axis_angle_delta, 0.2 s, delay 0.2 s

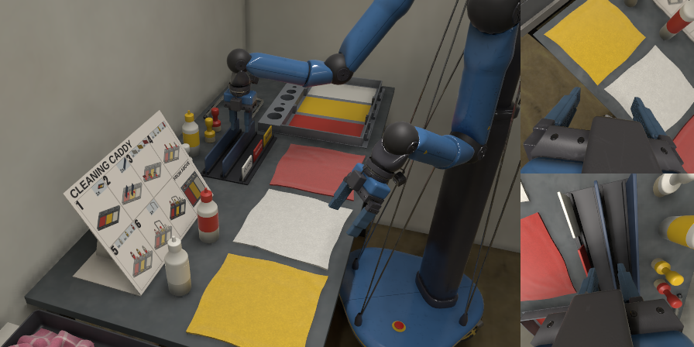R 601 -197 938, 0 0 -100, 89 -45 0, 38. L 417 360 983, 50 7 -86, 14 -99 0, 94. Base. Camera 736 1217 1708, -12 -82 -56, -99 14 0

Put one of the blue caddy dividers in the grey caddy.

right position: 0.0 0.0 -0.5
left position: 0.0 0.0 -0.5
base: 0.0 0.0 0.0
